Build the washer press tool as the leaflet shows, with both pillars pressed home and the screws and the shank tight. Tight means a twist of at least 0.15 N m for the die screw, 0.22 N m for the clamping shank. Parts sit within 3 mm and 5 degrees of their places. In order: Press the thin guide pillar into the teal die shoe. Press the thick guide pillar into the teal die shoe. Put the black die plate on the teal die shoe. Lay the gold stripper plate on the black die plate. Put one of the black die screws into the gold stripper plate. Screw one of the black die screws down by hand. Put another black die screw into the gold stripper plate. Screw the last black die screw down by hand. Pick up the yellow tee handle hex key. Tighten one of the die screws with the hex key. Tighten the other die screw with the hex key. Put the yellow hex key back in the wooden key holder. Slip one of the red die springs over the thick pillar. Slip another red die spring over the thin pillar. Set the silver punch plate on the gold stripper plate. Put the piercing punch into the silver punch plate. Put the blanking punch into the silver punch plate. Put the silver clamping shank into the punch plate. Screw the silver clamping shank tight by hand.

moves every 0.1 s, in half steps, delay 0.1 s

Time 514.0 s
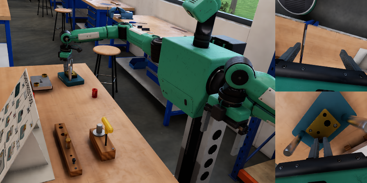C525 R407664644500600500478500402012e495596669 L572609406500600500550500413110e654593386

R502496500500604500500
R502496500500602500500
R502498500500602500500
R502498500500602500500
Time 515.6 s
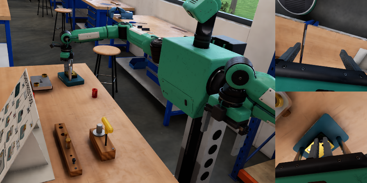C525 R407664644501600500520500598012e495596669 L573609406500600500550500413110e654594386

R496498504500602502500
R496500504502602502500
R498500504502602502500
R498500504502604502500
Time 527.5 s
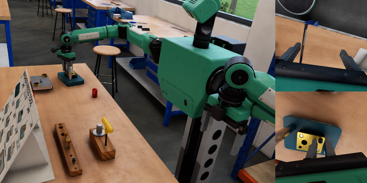C525 R407665644500600500406500534022e495595669 L572609406500600500550500413110e654593386

R502498500500398500500
R502498500500398500500
R502498500500398500500
R500496500500398500500
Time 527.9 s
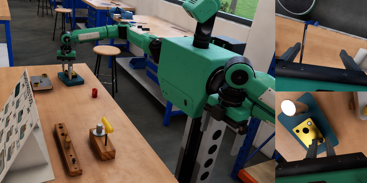C525 R407665644500600500409500458022e495595669 L572609406500600500550500413110e654593386

R502496500500398500500e498510500 Le498498500
R502498500500400500500
R502496498500388500500
R504498500500392500500
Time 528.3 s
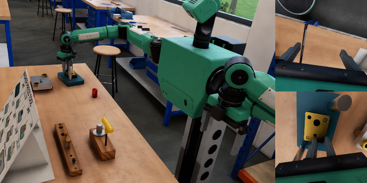C525 R407665644500600500464500407022e495596669 L572609406500600500550500413110e654593386

R502498500500420500500
R502498500500464500500
R502498498500492500500
hold
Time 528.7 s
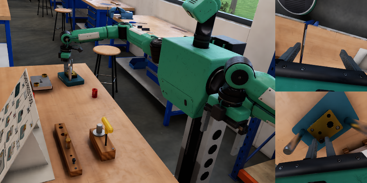C525 R407665644500600500510500400022e495596669 L572609406500600500550500413110e654593386

R502498500500500500478
hold
hold
hold
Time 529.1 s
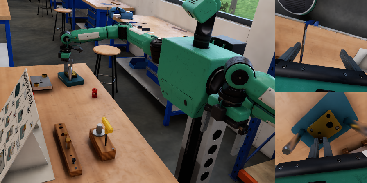C525 R407665644500600500510500400012e495596669 L572609406500600500550500413110e654593386

hold
hold
R502498502502544500500
R502498502502588500500
R502498502500600500500
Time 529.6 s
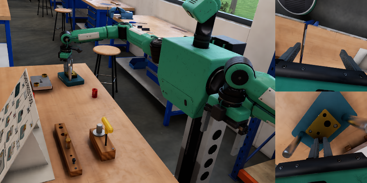C525 R407665644500600500477500403012e495596669 L572609406500600500550500413110e654593386

R504498502500602500500
R504498502500602500500
R502498502500602500500
R502498500502602500500
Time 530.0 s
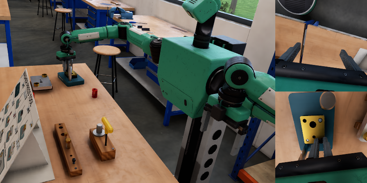C525 R407665644500600500415500447012e495595669 L572609406500600500550500413110e654593386

R502498500502602500500
R502498500500602500500
R502498500500602502500
R500498500500602502500
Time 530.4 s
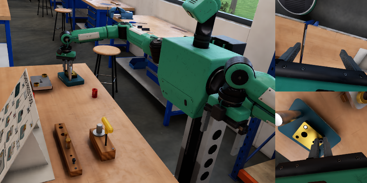C525 R407665644500600500402500522012e495595669 L572609406500600500550500413110e654593386

R500498500500602500500
R500498500500602500500
R500498502500600500500
R500498502500602502500
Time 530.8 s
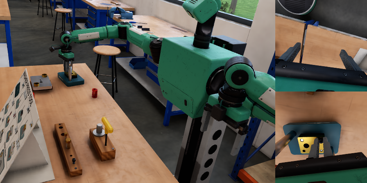C525 R407665644501600500445501584012e495595669 L572609406500600500550500413110e654593386

R500498502502602502500
R500498502502602500500
R500498502502602500500
R500498502502602502500
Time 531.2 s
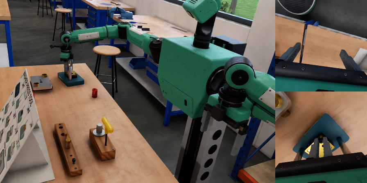C525 R407665644501600500520500598012e495595669 L572609406500600500550500413110e654593386

R500498502502602502500
R500498502500602500500
R500498502500602500500
R500498504502604500500
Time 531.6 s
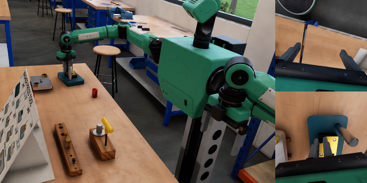C525 R407665644501600499583500555012e495595669 L572609406500600500550500413110e654593386

R500498504502602500500
R500498504502602500500
R500498504502602500500e498506502
R500498504502602500500e500506500
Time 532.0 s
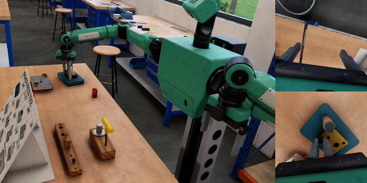C525 R407665644500600499598499481012e495595669 L572609406500600500550500413110e654593386

R500500504500602500500e500504500
R502500504500602500500e500500500
R502498504502596500500e500500500
R502498504502558500500e500500500
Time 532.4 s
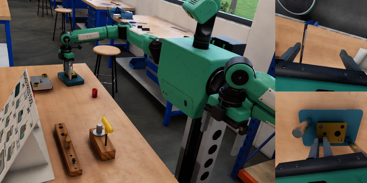C525 R407665644500600499558499418012e495595669 L572609406500600500550500413110e654594386

R502498504500520500500e498502500
Re498502500
hold
R502498502502500500514
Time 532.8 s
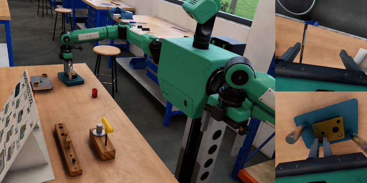C525 R407665644500600499550499413012e495595669 L572609406500600500550500413110e654594386

hold
hold
hold
R502498500
hold
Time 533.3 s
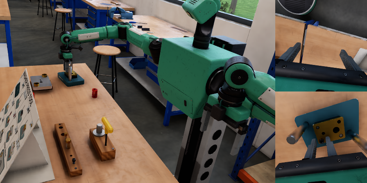C525 R407665644500600500550500413026e495596669 L572609406500600500550500413110e654594386

hold
R502486500
R502470498500498500500
R504446494500496502500
R507428486500492502500
